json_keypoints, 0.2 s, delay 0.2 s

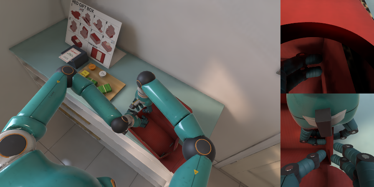R 516 81 923, 3 0 -100, 10 100 0, 10, tips 0 -11 145, 12 19 151, -12 13 149. L 514 86 838, 67 -1 -74, 4 100 2, 15, tips 0 17 129, 12 -15 131, -12 -16 130. Base. Camera 158 -110 1645, 49 29 -82, 59 -80 7
{"right": {"points": [512.4, 80.8, 1043.2, 514.7, 65.8, 923.2, 517.5, 95.4, 923.2], "thumb": [0.0, -10.9, 145.5], "index": [11.5, 18.9, 150.8], "middle": [-11.5, 13.1, 149.0]}, "left": {"points": [433.4, 87.6, 926.9, 514.9, 103.7, 838.6, 513.6, 68.7, 838.0], "thumb": [0.0, 16.8, 129.4], "index": [11.5, -15.2, 130.6], "middle": [-11.5, -15.5, 130.4]}, "base": [0.0, 0.0, 0.000]}

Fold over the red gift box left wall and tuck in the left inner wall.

{"right": {"points": [511.7, 81.0, 1045.2, 514.3, 67.0, 925.3, 516.8, 92.7, 925.2], "thumb": [0.0, -13.0, 145.5], "index": [11.5, 12.0, 146.6], "middle": [-11.5, 11.9, 146.7]}, "left": {"points": [433.3, 87.3, 926.4, 514.9, 103.0, 838.1, 513.7, 69.2, 837.5], "thumb": [0.0, 16.0, 128.8], "index": [11.5, -15.2, 130.5], "middle": [-11.5, -15.2, 130.2]}, "base": [0.2, 0.0, 0.000]}
